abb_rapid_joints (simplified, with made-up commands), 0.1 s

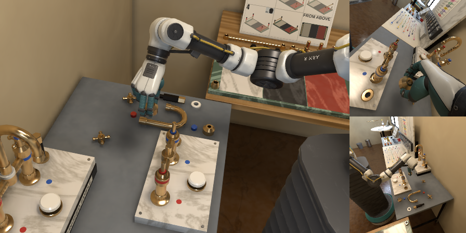R joints 24 42 90 75 -95 -56, 470 -380 200, 0 0 -100, 44 90 0, 34, tips 15 21 124, 24 69 125, 6 70 125, -10 43 56, -22 42 51. Torso joints 449. Base. Camera 531 430 938, -12 -72 -69, -99 8 8
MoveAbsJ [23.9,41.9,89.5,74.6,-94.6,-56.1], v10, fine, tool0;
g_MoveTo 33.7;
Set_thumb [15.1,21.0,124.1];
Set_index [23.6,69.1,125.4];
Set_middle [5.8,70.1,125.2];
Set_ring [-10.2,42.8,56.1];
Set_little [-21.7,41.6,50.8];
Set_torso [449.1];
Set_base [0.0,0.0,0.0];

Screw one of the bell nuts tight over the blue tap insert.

MoveAbsJ [22.6,42.7,94.2,78.6,-99.1,-59.1], v200, fine, tool0;
g_MoveTo 18.9;
Set_thumb [16.2,37.5,120.5];
Set_index [22.6,62.0,123.6];
Set_middle [5.9,61.8,122.3];
Set_ring [-10.6,42.4,55.7];
Set_little [-21.3,41.6,50.7];
Set_base [0.0,0.1,0.0];
